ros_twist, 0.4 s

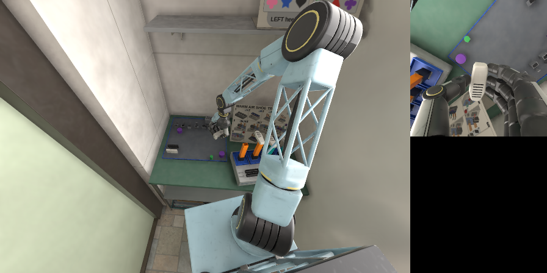R 631 -50 197, 5 6 -100, 90 43 7, 30, tips 0 -28 176, 30 25 178, 0 26 178, -30 26 178. Base. Camera 15 187 952, 62 -14 -77, -22 -98 0

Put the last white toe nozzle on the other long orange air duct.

twist: {linear: {x: -0.128, y: -0.111, z: 0.107}, angular: {x: -0.12, y: -0.11, z: 1.07}}
gripper: {position: 0.015}
thumb: {thumb_x: 0.000, thumb_y: 0.000, thumb_z: 0.000}
index: {index_x: 0.000, index_y: 0.000, index_z: 0.000}
middle: {middle_x: 0.000, middle_y: 0.000, middle_z: 0.000}
ring: {ring_x: 0.000, ring_y: 0.000, ring_z: 0.000}
cmd_vel: {linear: {x: 0.000, y: 0.000}, angular: {z: 0.000}}
